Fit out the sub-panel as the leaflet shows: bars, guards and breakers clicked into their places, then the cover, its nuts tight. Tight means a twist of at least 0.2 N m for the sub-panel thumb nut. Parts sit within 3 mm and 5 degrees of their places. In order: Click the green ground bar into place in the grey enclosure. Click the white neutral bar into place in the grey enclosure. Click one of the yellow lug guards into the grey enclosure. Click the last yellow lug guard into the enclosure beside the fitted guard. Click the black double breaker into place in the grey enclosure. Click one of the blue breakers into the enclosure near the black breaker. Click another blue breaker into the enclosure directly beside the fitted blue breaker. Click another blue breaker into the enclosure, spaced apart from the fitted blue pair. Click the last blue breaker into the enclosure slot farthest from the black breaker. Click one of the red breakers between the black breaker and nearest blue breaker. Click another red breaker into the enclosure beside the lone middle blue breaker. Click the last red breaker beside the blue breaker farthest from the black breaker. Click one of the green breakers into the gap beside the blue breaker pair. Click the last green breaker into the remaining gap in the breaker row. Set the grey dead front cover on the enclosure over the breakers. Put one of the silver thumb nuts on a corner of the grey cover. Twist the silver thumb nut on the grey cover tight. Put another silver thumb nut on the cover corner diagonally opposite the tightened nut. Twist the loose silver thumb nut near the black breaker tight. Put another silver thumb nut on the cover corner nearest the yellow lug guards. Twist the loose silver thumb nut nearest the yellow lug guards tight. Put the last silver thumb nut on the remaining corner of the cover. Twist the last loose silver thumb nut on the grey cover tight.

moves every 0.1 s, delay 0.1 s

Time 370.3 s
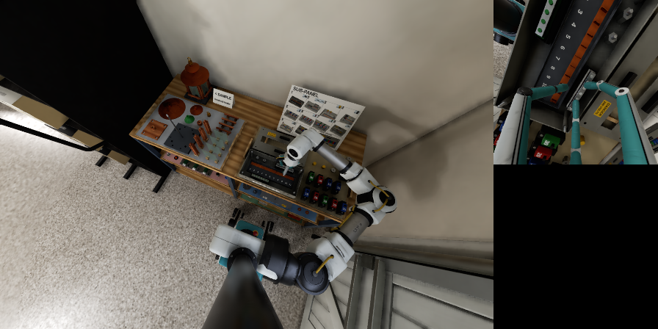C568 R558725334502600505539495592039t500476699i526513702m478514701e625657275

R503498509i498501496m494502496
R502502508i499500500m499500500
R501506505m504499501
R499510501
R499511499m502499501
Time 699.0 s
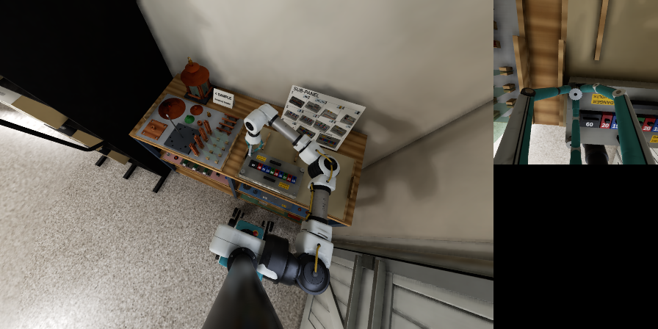C569 R509721360499600500550500414020t500483698i514508699m486509699e581659307

R498498499500575500500
R498498499500575500500
R499498499500575500500
R498499499500575500500
R498499499500574500500
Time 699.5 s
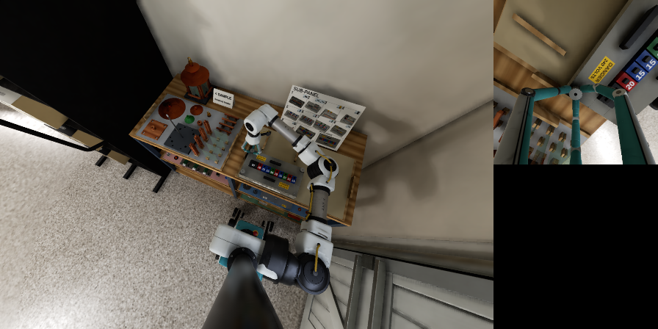C569 R509721359499600500452500412020t500483698i514508699m486509699e581661306

R498498500500574500500
R499498500500575500500
R499498500500575500500t500512497i482493494m517488493
R499499500500575500500t500513496i480491492m519487492e495511500
R499499500500571500500
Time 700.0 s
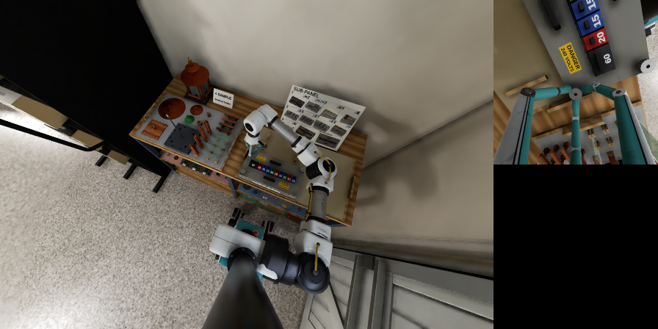C569 R509721360500600501400500495020t500483698i514508699m486508699e580663306

R499499500500552500500t500511497i483493494m516489494
R499499500500530500500t500508498i486495496m513491495
Rt500509497i485494495m513490494
Ri486495495m512491495
hold
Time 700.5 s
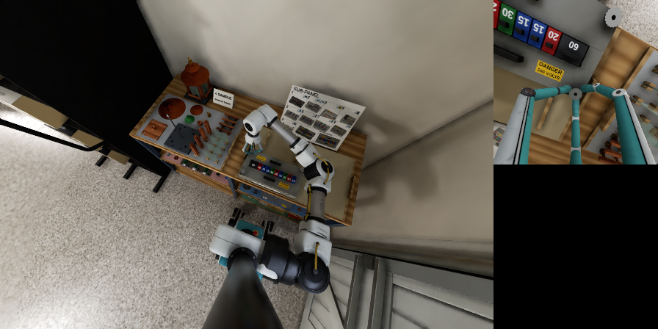C569 R509721360500600501413500549021t500483698i514508699m486508699e579666307

hold
R499498499500499499500t500507498i489496496m510493496
R499498499500494499500t500502499i496499499m503498499
R499498499500475499500t500499500i501500500m499500500
R499499499500454500500t500499500i501500500m499500500
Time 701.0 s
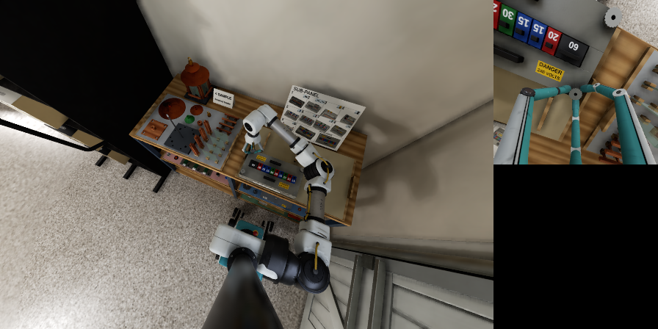C569 R509721360501600501409500542023t500482698i515509699m484508699e579665307

R499499499500438500500t500498500i502500500m499501500
R499499499500430500500t500498500i502501500m499502500
R499499500500427500500t500495500i505503500m496504500
R499499500500426500500t500496501m495503500
R499499500500426500500t500497501
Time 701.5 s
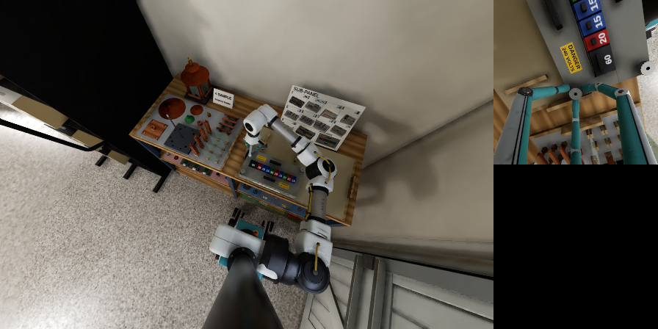C569 R509721360500600501411500454034t500477699i520512699m480512699e580662307

R499500499500425500500
R499499499500425500500t500499500i501500500
R499499499500425500500
R498499499500426500500
R498499500500426500500
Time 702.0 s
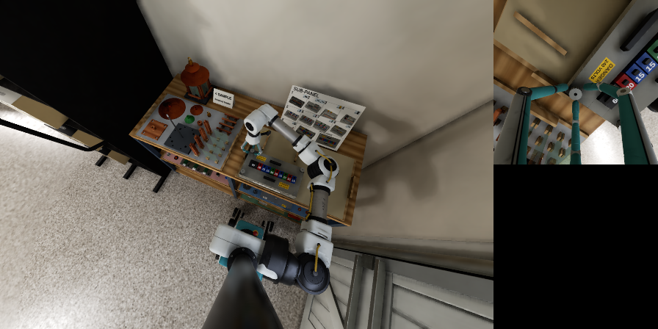C569 R509721360499600500494500400037t500475699i522512699m478512699e581659307

R498499499500426500500
R499499499501426500500
R499499500501425500500
R499499500500425500500e500499500
R499499500500425500500
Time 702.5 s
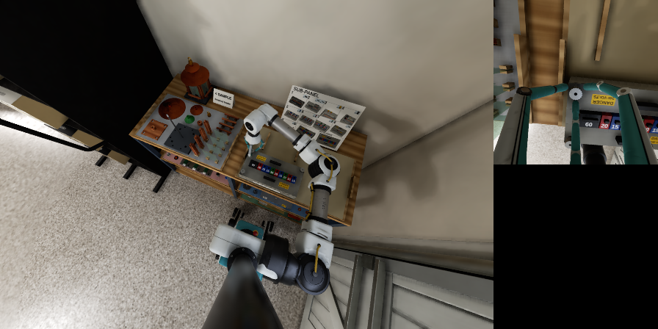C569 R509721360499600500582500443037t500475699i522512699m478512699e581657307

R498499499500426500500
R499499499500426500500
R499499499500426500500
R499499500500426500500
R499499500500426500500
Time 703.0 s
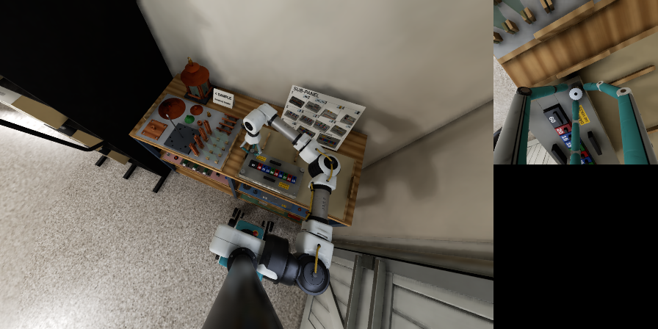C569 R509721360500600499592500540037t500475699i522512699m478512699e580655307

R499499499500425500500
R498499499500429500500
R498499499500448500500
hold
hold
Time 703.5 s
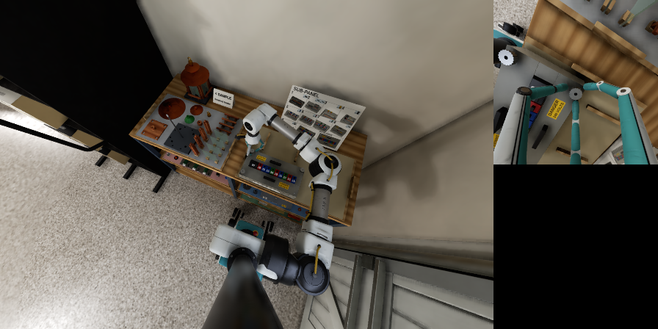C569 R509721360501600500532500595037t500475699i522512699m478512699e580654307

hold
hold
hold
Rt500502500i498499500m502499500
R500499499500501500500t500508500i493496500m507496500
R500499499500502500500t500511500i490495500m510494500
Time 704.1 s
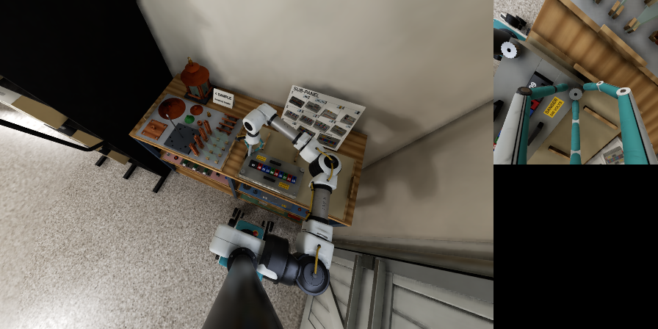C569 R509721360500600500529500596032t500478699i520511699m480511699e580653307

R499499499500504500500t500504499i495497499m505497499
R499499500500505500500t500508497i489493496m511494496
R499500500500510500500t500514494i481489492m518490492
R499499499500527500500t500515495i480489492m519489492
R499499499500545499500
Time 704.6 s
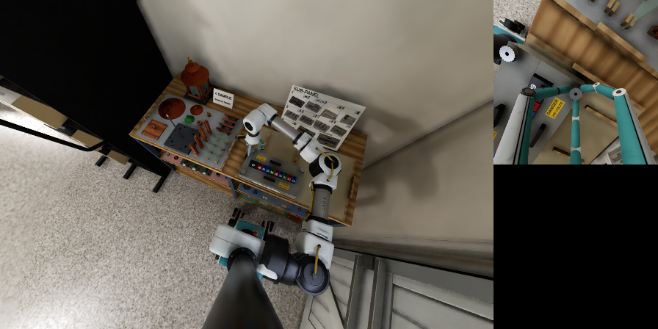C569 R509721360500600499541501591020t500483698i515508699m486509698e581654307

R499499500500558499500m517489493
R499499500500564500500
R499499500500567500500i480491492e501506499
R499499499500568500500
R499499499500569500500
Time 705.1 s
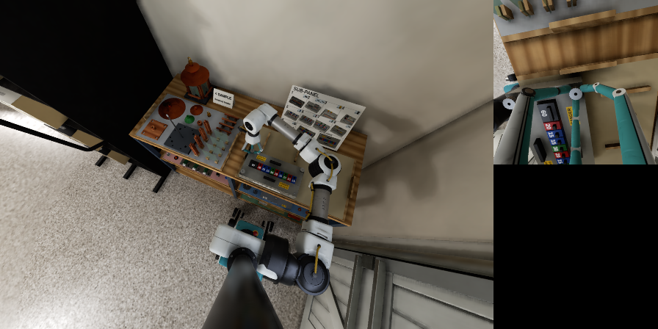C569 R509721360500600499596501529020t500483698i515508698m486508698e581655307

R499498499500569499500
R499498499500569499500
R499499500500569500500
R499499499500569500500e500508499
R499499499500568500500m517488493
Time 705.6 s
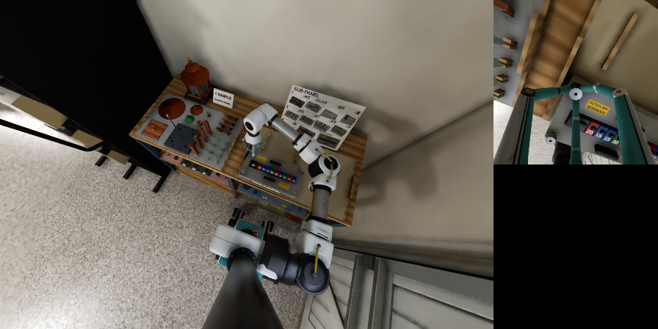C569 R509721360499600499580500439020t500483698i515508698m486508698e581657307

R499499499500568500500
R499499499500568499500
R499498499500569499500
R499498499500569500500
R499499499500569500500
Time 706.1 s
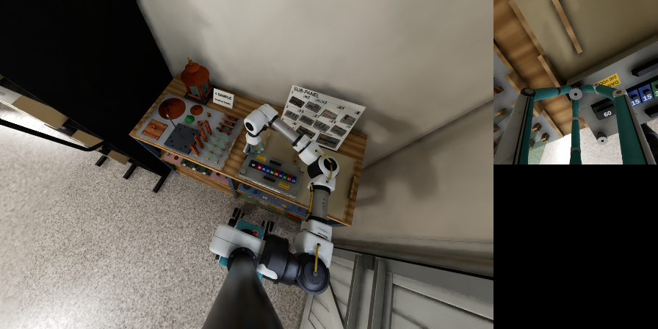C569 R509721360499600500498500400020t500483698i514508698m486508699e581659307

R499499499500565500500
R499498499500548500500
Rt500508498i488494496m511492496
hold
hold
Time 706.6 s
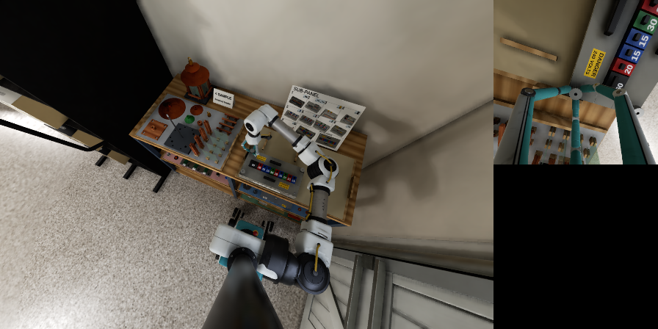C569 R509721360499600501442500419021t500483698i515508699m485508699e581660306

Rt500511497i485493495m513490495
Rt500513496i483492493m515489493
Rt500510497i486493495m512491495
R499499499500499499500t500503499i495498499m504497499
R499499499500496499500t500499500i501500500m499500500
R499499500500488500500t500498500i501501500m499501500
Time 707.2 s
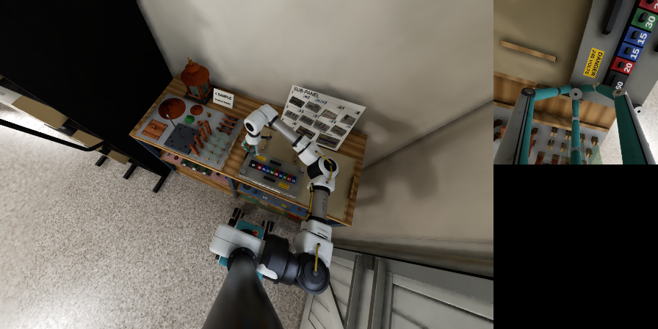C569 R509721360499600501442500419022t500483698i515508699m485509699e581660307

R499499500500480500500t500498500i502501500m499501500
R499499500500482500500t500498500i502501500m498501500
Rt500496500i504502500m495503500
Rt500496500i504503500m495503500
Rt500496501
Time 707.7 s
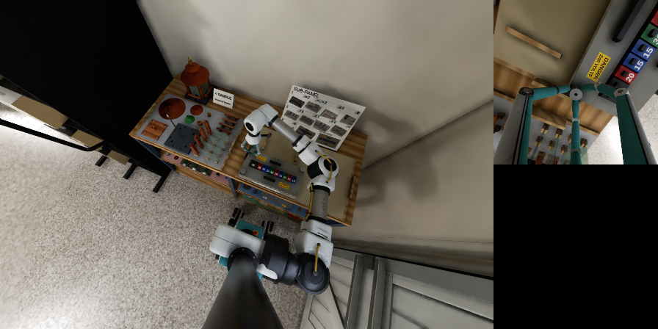C569 R510721360499600500457500410029t500479699i518510699m481510699e581660307

Rm499501500
Ri501501500
Rt500502500i498499500m502499500
Rt500508500i493496500m507496500
Rt500511500i490494500m510494500
Rt500507498i492496498m508495498
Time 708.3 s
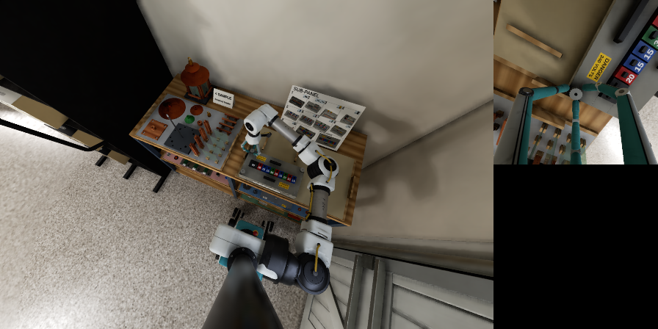C569 R509721360499600500459500409024t500482700i516509699m483510700e581660307

Rt500516494i481489492m520489492
Rt500525489i468482484m532482484
Rt500527489i466480483m534481483
Rm534481483
Ri467482484m535481483
Rm535482483
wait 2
R498498498500501500500
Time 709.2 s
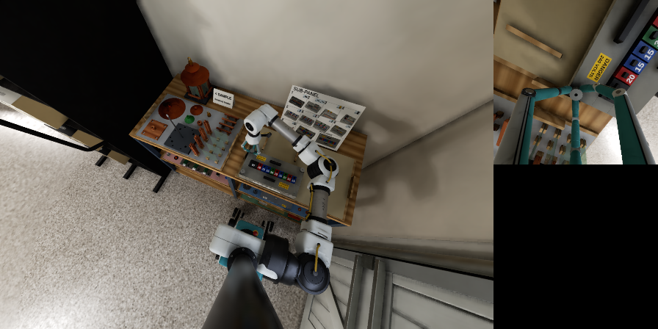C569 R509722360499600500458500409020t500485698i514507698m485508699e581660307

R497498499500503500500t500524491i466483484
R497498499500505500500
R497498499500506500500
R497498499500506500500
R498498499500506500500i465485484
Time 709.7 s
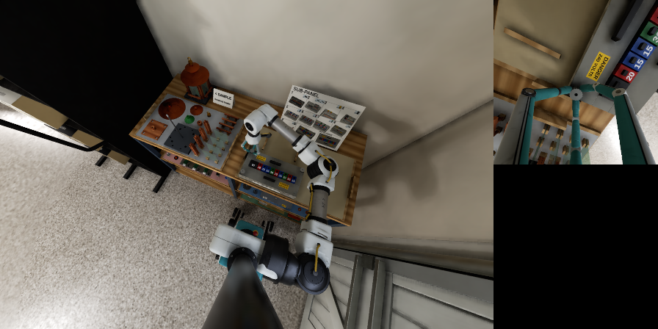C569 R509722360499600500453500412020t500485698i515506698m486509699e580660307

R498498498500506500500
R498498498501507500500i464486483
R498498498501507500500
R498498499500506500500
R498498499500506500500i463488483m533479483
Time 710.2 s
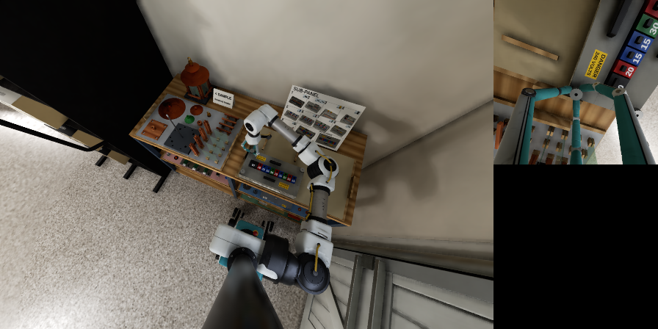C569 R509722360499600501445500416020t500485698i516506698m486510699e581660306

R498498499500506500500
R498498499500507500500
R498498499500507500500
R497498499500507500500i462489483
R497498499500507500500
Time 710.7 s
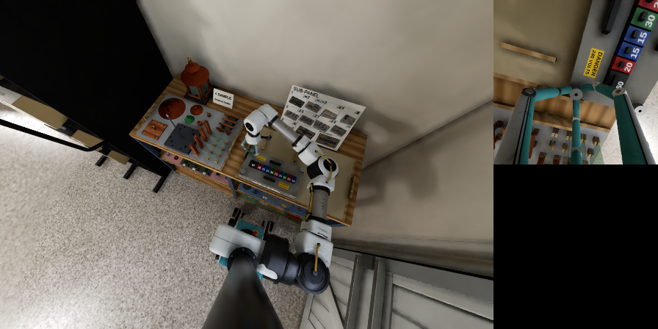C569 R509722360499600500438500421020t500485698i515506698m486509699e580660307

R498498499500506500500
R498498499500506499500
R498498499500506499500
R498498499500507500500
R498498499500507500500
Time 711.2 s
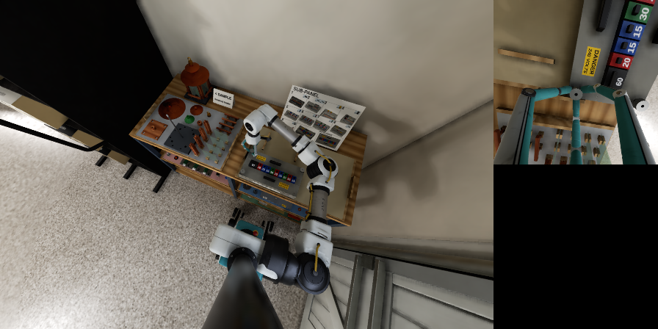C569 R509722360500600500432500427019t500485698i514510698m486509699e580660307

R498498499500507500500i464484483m532478483
R498498499500507500500
R498498499500507500500e499505500
R498498499500507500500
R498498499500507500500
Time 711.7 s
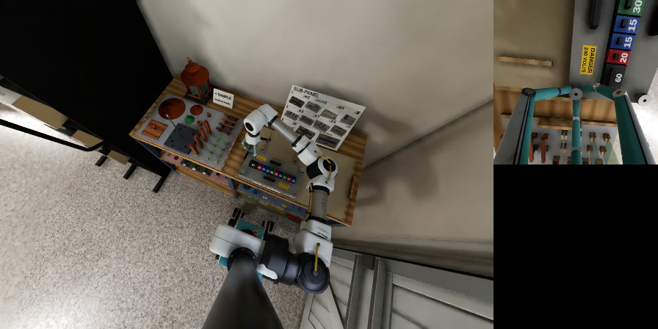C569 R509721360499600500426499433019t500484698i514509698m487509699e580661307

R498498499501507499500
R498498499501506500500
hold
R498498499500503500500
hold
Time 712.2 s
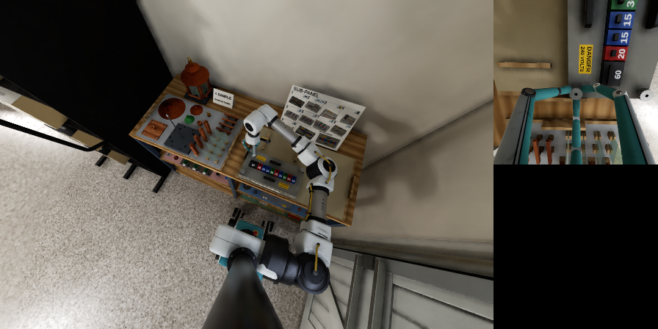C569 R509721360499600501422500438019t500484698i514509698m487509699e580662306

hold
Rt500524491m531477483
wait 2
R498498499500502500500
R498498499500504500500
R498498499500505500500
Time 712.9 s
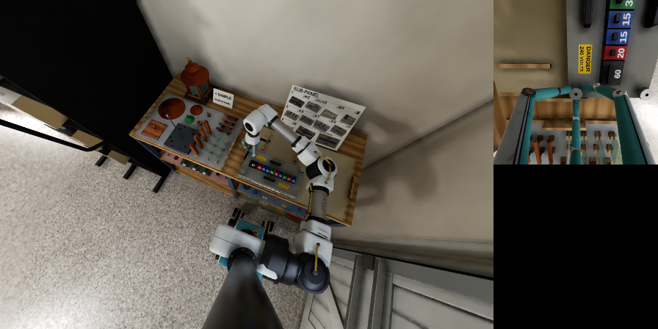C569 R509721360499600501421500439019t500484698i514509698m487509699e580662307

R498498499500506500500
R498498499500507500500
R498498499500507500500m530476482
R498498499500507500500
R499498499500506500500
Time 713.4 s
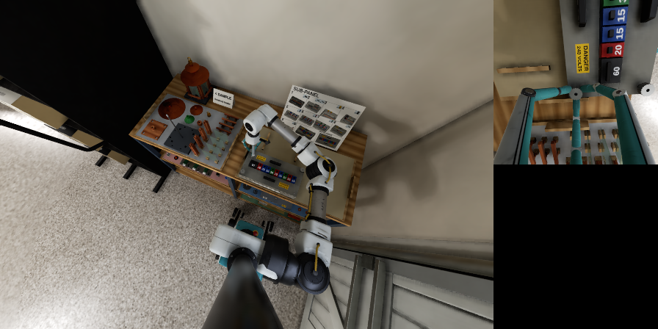C569 R509721360499600500416500446019t500484698i514508698m487509698e580662307

hold
hold
hold
hold
hold
Ri463486482m529475482
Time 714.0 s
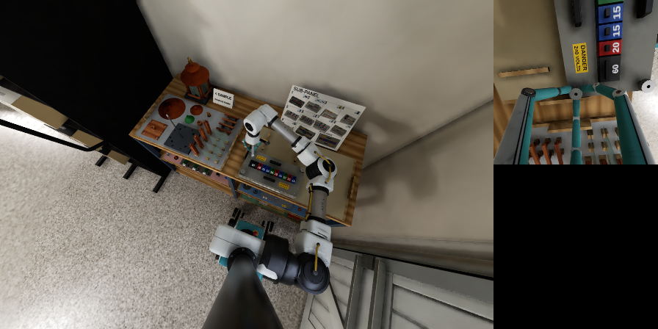C569 R509721359499600500414500449019t500484698i514508698m487509698e580662306

hold
R499497499
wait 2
R499497499500503500500
R499497499500505500500m529474482
R499497499500506500500
R499497499501506500500
R499498499501506500500
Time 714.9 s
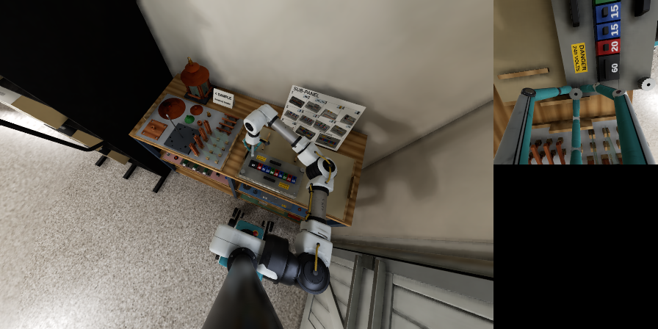C569 R509721359499600500412500452019t500484698i514508698m487509698e580662306

R499498499500506500500
R499497499500507499500
R498497499500507499500m528473482
R499497499500507500500
R499498499500506500500
